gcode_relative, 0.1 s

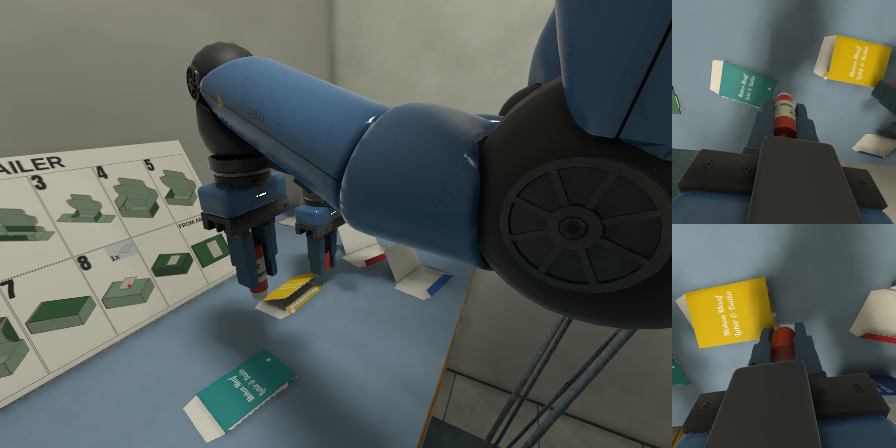R 462 -42 43, 0 1 -100, 7 -100 -1, 26. L 425 139 124, 1 -3 -100, 7 -100 3, 24. Base. Camera 131 363 321, 55 -75 -35, -81 -59 -2

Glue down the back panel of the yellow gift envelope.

T1 G91 G1 X-0.8 Y0.3 Z-6.3 A0.0 B0.0 C0.0 S0.0
T2 G91 G1 X0.0 Y0.0 Z0.0 A0.0 B0.0 C0.0 S0.0
